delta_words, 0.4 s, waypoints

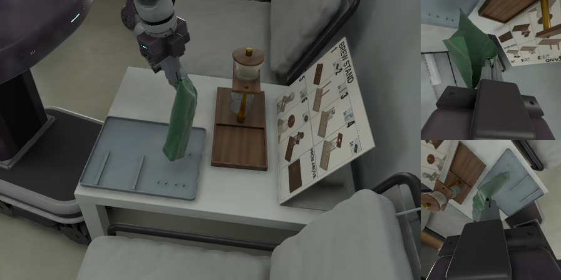R -48 528 667, 18 98 7, -68 17 -71, 2. L -22 639 770, 62 48 -62, 78 -36 51, 5. Base. Camera 844, 5 74 67, 100 -6 0

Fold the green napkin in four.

R right 5 down 9 near 17 tipnear 2 ccw 16 tipright 2 close 2 L right 1 up 6 away 3 tipaway 8 ccw 1 tipright 1 close 5
